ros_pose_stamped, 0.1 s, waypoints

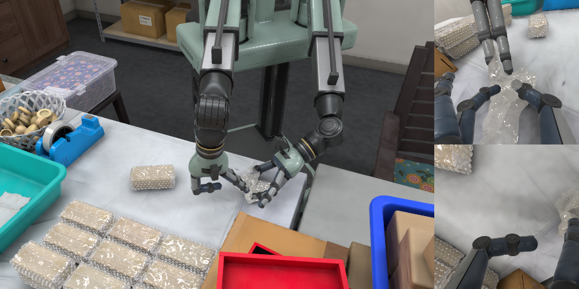R 552 -438 36, 0 -8 -100, 3 100 -8, 54, tips 0 28 107, 12 100 132, -12 99 132. L 552 -318 21, 1 -89 -46, -96 12 -26, 53, tips 0 16 145, 12 -90 139, -12 -17 146. Camera 1093 -624 692, -71 28 -65, 37 93 -1
right_pose: {position: {x: 0.5525, y: -0.4380, z: 0.0361}, orientation: {x: 0.013, y: 0.999, z: -0.039, w: 0.002}}
right_gripper: {position: 0.0544}
right_thumb: {thumb_x: 0.0000, thumb_y: 0.0280, thumb_z: 0.1072}
right_index: {index_x: 0.0115, index_y: 0.0995, index_z: 0.1318}
right_middle: {middle_x: -0.0115, middle_y: 0.0994, middle_z: 0.1319}
left_pose: {position: {x: 0.5522, y: -0.3176, z: 0.0210}, orientation: {x: 0.513, y: -0.684, z: 0.418, w: 0.307}}
left_gripper: {position: 0.0527}
left_thumb: {thumb_x: 0.0000, thumb_y: 0.0165, thumb_z: 0.1447}
left_index: {index_x: 0.0115, index_y: -0.0895, index_z: 0.1387}
left_middle: {middle_x: -0.0115, middle_y: -0.0171, middle_z: 0.1461}

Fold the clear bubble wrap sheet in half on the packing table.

right_pose: {position: {x: 0.5532, y: -0.4029, z: 0.0338}, orientation: {x: 0.014, y: 0.999, z: -0.031, w: -0.001}}
right_gripper: {position: 0.0543}
right_thumb: {thumb_x: 0.0000, thumb_y: 0.0280, thumb_z: 0.1070}
right_index: {index_x: 0.0115, index_y: 0.0987, index_z: 0.1326}
right_middle: {middle_x: -0.0115, middle_y: 0.0987, middle_z: 0.1326}
left_pose: {position: {x: 0.5516, y: -0.3195, z: 0.0151}, orientation: {x: 0.514, y: -0.686, z: 0.415, w: 0.306}}
left_gripper: {position: 0.0543}
left_thumb: {thumb_x: 0.0000, thumb_y: 0.0177, thumb_z: 0.1453}
left_index: {index_x: 0.0115, index_y: -0.0897, index_z: 0.1385}
left_middle: {middle_x: -0.0115, middle_y: -0.0167, middle_z: 0.1465}
